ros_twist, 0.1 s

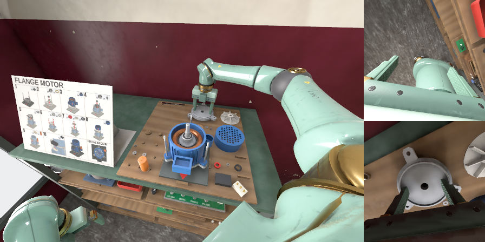R 552 -443 899, 0 0 -100, -82 -57 1, 72. L 402 191 750, 0 0 -100, 0 -100 0, 110. Base. Head -34 43. Camera 158 -47 1323, 61 -41 -68, -56 -83 0

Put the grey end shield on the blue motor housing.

right_twist: {linear: {x: 0.000, y: 0.000, z: 0.000}, angular: {x: 0.00, y: 0.00, z: 0.00}}
right_gripper: {position: 0.100}
left_twist: {linear: {x: 0.000, y: 0.000, z: 0.000}, angular: {x: 0.00, y: 0.00, z: 0.00}}
left_gripper: {position: 0.110}
cmd_vel: {linear: {x: 0.000, y: 0.000}, angular: {z: 0.00}}
head: {pan: 0.00, tilt: 0.00}
